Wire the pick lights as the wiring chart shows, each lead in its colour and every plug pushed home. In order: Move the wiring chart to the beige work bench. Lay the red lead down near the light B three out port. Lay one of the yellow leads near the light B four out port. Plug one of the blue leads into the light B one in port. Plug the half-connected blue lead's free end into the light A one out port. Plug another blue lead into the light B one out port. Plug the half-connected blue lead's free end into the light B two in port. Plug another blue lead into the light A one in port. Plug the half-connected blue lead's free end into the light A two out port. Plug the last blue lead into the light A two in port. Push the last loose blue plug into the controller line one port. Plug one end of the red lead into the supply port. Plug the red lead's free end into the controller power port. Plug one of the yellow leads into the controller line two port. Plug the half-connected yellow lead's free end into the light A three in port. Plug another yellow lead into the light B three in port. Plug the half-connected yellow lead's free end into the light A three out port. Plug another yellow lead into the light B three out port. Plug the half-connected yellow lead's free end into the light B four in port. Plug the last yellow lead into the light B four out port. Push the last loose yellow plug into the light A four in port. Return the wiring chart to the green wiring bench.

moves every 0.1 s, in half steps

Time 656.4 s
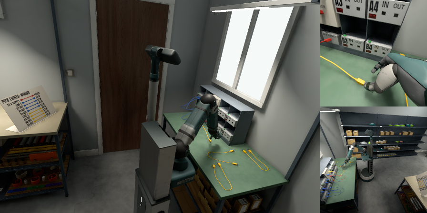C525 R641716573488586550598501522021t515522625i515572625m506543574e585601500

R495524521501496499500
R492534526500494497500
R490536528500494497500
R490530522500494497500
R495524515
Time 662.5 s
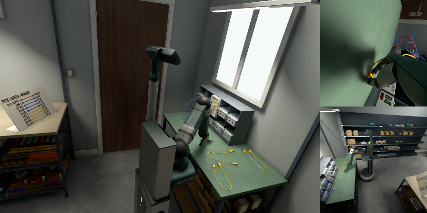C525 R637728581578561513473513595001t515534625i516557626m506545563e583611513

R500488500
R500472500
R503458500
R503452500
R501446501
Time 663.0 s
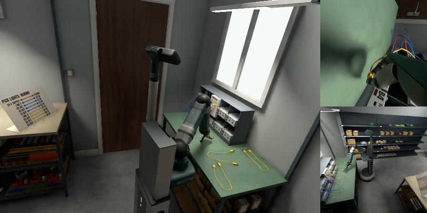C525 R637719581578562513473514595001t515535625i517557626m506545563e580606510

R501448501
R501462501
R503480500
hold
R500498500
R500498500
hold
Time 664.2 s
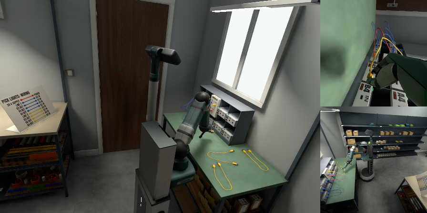C525 R637703585577559524484482597001t515535625i517557626m506545563e577600505

R499444520569514511500
R499442520573510512500
R499442520576506512500
R500446521576500512500
R501454528576494512500
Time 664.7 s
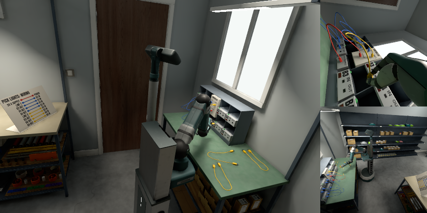C525 R637689591573545552496428569001t515535625i517557626m506545563e580605509

R504462531574490511500
R505472536573484509500
R508478536572480508500
R511484539563478507500
R515488538554478506500
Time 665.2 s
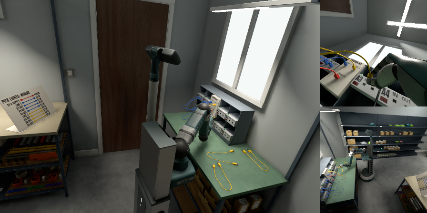C525 R638679602560508580499401511001t515535625i517557626m506545563e587625520

R521494538540484502500
R525498537524490500500
R525498534
R523498528
R516498518
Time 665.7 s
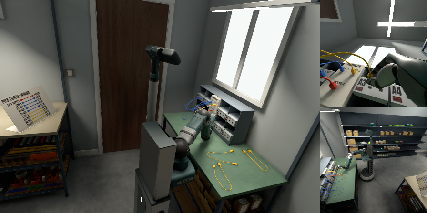C525 R645678612552492585500400490001t515535625i517557626m506545563e591639524

R510500508
R504498502500500500500
R500500500
hold
R500500500
hold
R503498500
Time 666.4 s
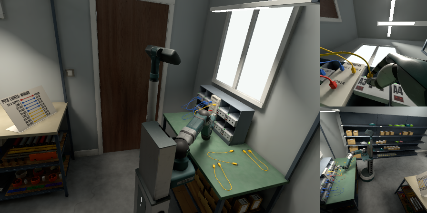C525 R645678613552492585500400490001t515535625i517557626m506545563e591640524

R515496505500498503500
R528494510501498507500
R531494510500498508500
R528496507498498507500
R518496505
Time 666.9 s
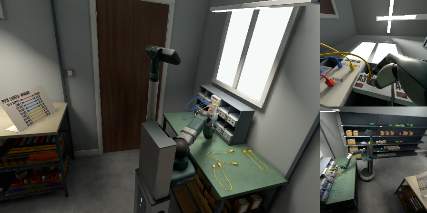C525 R652676615551495586506401490001t515535625i517557626m506545563e592641524

R510498502500500503500
hold
R501498499
hold
hold
R503498500
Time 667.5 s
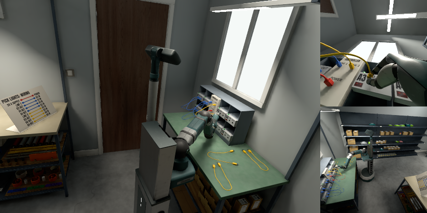C525 R653676615551495586507401491001t515535625i517557626m506545563e593641523

R504496502
R504496502
R504496502
R504496502
R504498502
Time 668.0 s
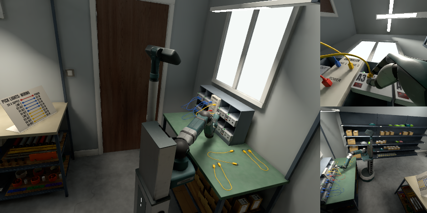C525 R654675616552495586507401491001t515535625i517557626m506545563e593641523

R504498499
R504498496
R503498497
R501496501
R501498504
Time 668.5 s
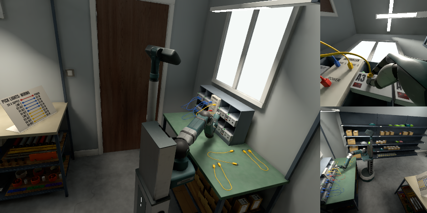C525 R655675616552496585507401491001t515535625i517557626m506545563e593641523

R501500507
R501504504
R503504500
R504502496
R504500496
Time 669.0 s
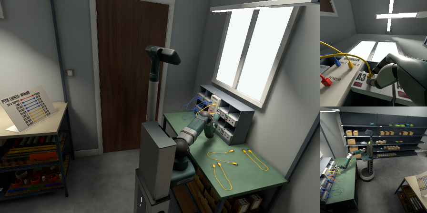C525 R655675616552495585507401490001t515535625i517557626m506545563e593642523

R506500500
R506500503500500500500t503518494
R506500503
R507500502
hold
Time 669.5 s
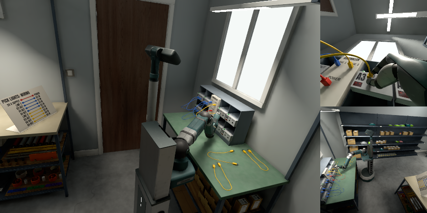C525 R655675617552495585507401490001t515535625i517557626m506545563e593642523

hold
hold
hold
hold
R506500503t504528489i504474488
R505500506t506539480i507463478
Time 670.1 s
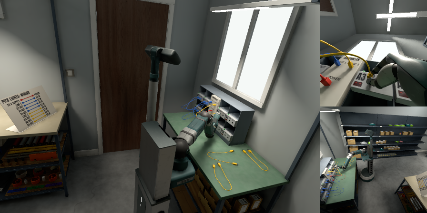C525 R656675617552495585507401490000t515535625i517557626m506545563e594642523

R507498505t506539479i507463477
R508496500500502500500t507539479i508462477
R511496498
R513498496t506539479
R514502498
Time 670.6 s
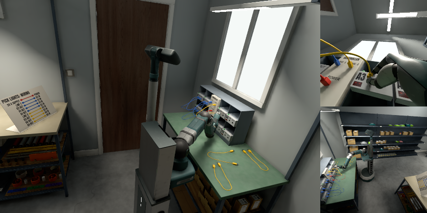C525 R656675617552496585507401491000t516536625i516556626m506545563e594642523

R516506499
R515506502
R517504507
R515502508
R518500508
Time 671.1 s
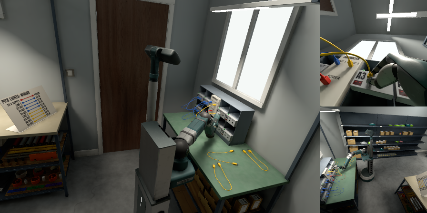C525 R657675617552495585506401490000t515536624i516556626m506545563e594644523

R517498504500502500500
R518496500
R520498501
R521500500
hold
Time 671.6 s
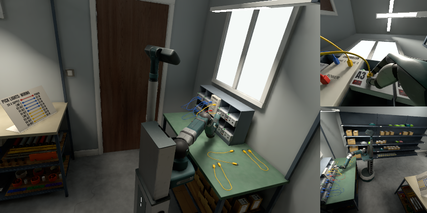C525 R657675617553495585506401490000t516535625i516556626m506545563e594644523

hold
hold
hold
R511500501
R501500499
R497500500500500500500
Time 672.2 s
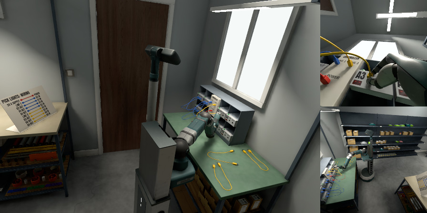C525 R657675617553495585506401490000t515536625i516556626m506545563e594643523

R496500498
hold
R496500498
R496498498501498501500
hold
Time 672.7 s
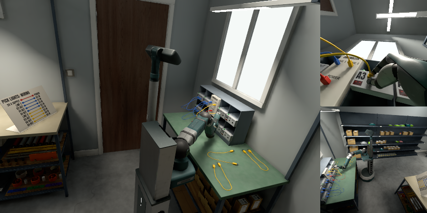C525 R657675617552495585507401490000t514536625i516556626m506545563e594643523

R496498498500500500500
hold
R496500498
R499500499
R500500497t505531486i506470485
